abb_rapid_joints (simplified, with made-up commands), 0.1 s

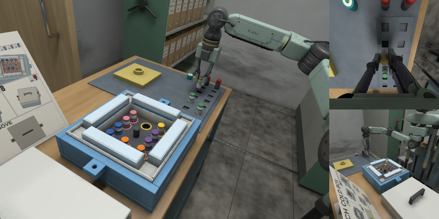R joints 82 102 -82 90 -78 97 100, 666 -318 888, 1 0 -100, -100 1 -1, 20. Torso joints 580. Base. Camera 488 452 1260, 31 -75 -58, -87 -47 13
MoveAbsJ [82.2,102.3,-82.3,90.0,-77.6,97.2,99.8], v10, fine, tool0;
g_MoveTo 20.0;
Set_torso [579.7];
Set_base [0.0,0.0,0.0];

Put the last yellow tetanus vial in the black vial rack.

MoveAbsJ [79.4,105.3,-80.1,93.9,-73.9,98.4,107.4], v400, fine, tool0;
g_MoveTo 13.5;
Set_base [0.2,0.0,0.0];
